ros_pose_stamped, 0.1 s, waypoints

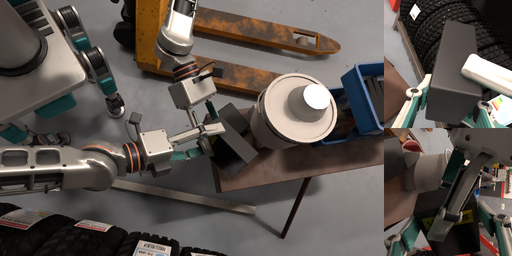R 643 329 700, 25 91 -34, -13 38 91, 90. L 655 343 677, 90 -9 -42, 9 -91 40, 49. Camera 711 184 1247, -21 22 -95, 55 83 7
right_pose: {position: {x: 0.6430, y: 0.3288, z: 0.7000}, orientation: {x: 0.015, y: 0.819, z: 0.555, w: 0.143}}
right_gripper: {position: 0.0895}
left_pose: {position: {x: 0.6549, y: 0.3428, z: 0.6775}, orientation: {x: 0.830, y: 0.146, z: 0.518, w: 0.148}}
left_gripper: {position: 0.0494}

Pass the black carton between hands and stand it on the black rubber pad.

right_pose: {position: {x: 0.6430, y: 0.3288, z: 0.7016}, orientation: {x: 0.015, y: 0.819, z: 0.555, w: 0.143}}
right_gripper: {position: 0.1147}
left_pose: {position: {x: 0.6539, y: 0.3426, z: 0.6788}, orientation: {x: 0.829, y: 0.146, z: 0.519, w: 0.148}}
left_gripper: {position: 0.0292}
